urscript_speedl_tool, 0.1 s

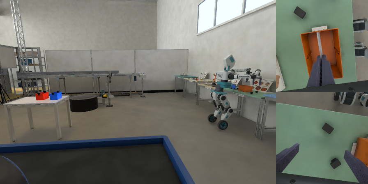R 2284 403 2746, 0 100 0, -8 0 100, 128. L 2300 379 3013, 0 100 0, -100 0 -9, 2. Base. Camera 596, 0 19 98, 100 1 0

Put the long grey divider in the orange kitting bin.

speedl(in_tool([0.000, 0.000, 0.000, 0.00, 0.00, 0.00]), a=5) # right
rq_move(0) # right
speedl(in_tool([0.003, 0.000, 0.047, 0.00, 0.00, 0.00]), a=5) # left
rq_move(255) # left
set_base([0.000, 0.000, 0.00])
